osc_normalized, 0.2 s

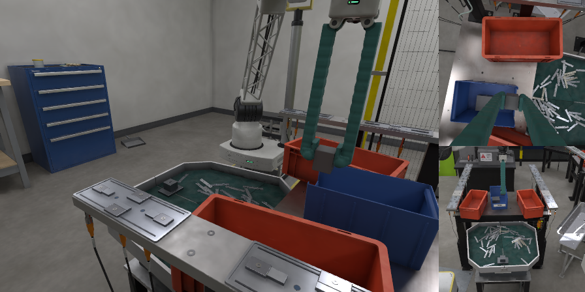R 758 605 306, 0 -2 -100, 6 -100 2, 39. Camera 1304 721 510, -75 -56 -36, -61 80 1

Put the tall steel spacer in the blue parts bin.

[-0.002, 0.291, -0.003, 0.011, -0.001, 0.014, 0.72]
